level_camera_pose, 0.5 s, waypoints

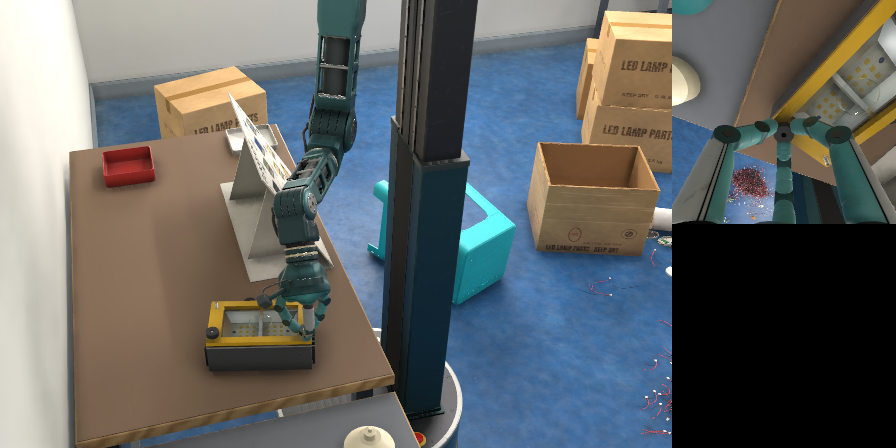R -57 1020 1081, 0 100 0, -21 0 98, 18, tips 0 -17 153, 15 9 152, -15 9 152. Base. Camera 1117, 0 58 81, 100 0 0
R486755520500600500479500598018t500500500i500500500m500500500 B500500500

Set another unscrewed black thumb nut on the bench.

R486755520500600500406500533003t500520490i478487486m522486486
